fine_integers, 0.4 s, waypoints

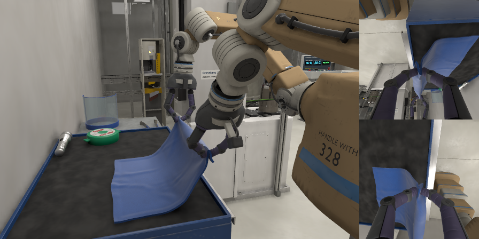R 365 -409 135, 9 0 -100, -100 0 -9, 1, tips 0 -10 144, 0 7 143. L 373 -117 137, 0 -50 -86, 100 0 0, 2, tips 0 10 144, 0 -8 144. Camera 556 364 355, -23 -93 -27, -97 24 -1
36502,-40855,13547,-21753,21729,-959,134,0,-1045,14390,0,748,14328,37281,-11652,13718,19248,19295,-5230,151,0,1022,14384,0,-789,14364

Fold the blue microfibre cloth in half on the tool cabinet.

36268,-40824,14692,-21758,21722,-1076,0,0,1322,13065,0,-2507,12216,36851,-11626,14673,19256,19292,-5247,0,0,-1353,13059,0,2521,12219
